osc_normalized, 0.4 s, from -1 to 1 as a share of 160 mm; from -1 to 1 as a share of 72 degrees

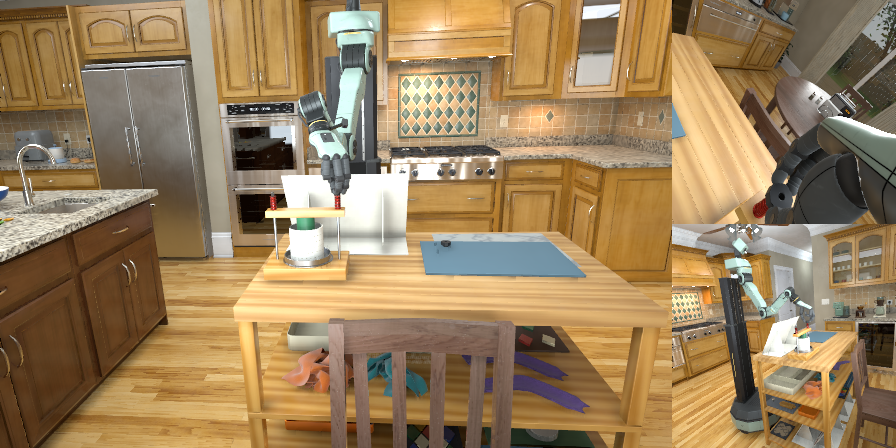R 706 -147 259, 0 0 -100, 96 28 0, 24, tips 20 36 148, 31 78 149, 8 78 149, -13 49 74. Base. Camera 1943 -246 496, -96 7 -27, 9 100 -3

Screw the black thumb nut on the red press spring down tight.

[0.004, 0.002, -0.003, 0.001, 0.000, -0.477, 0.85, -0.008, -0.042, 0.015, 0.000, 0.018, 0.010, 0.003, 0.025, 0.013, 0.000, 0.008, -0.027, 0.000, 0.000, 0.000]
